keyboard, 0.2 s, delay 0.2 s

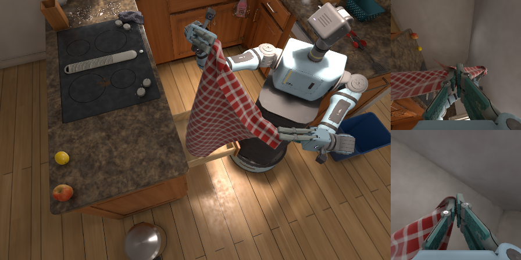R 43 423 467, 20 -50 -84, -90 -44 4, 2. L 292 652 302, -98 -18 8, 18 -98 8, 2. Camera 1970, 0 90 44, 100 0 0

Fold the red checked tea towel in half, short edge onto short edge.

R> r16 x2 L> r16 x2
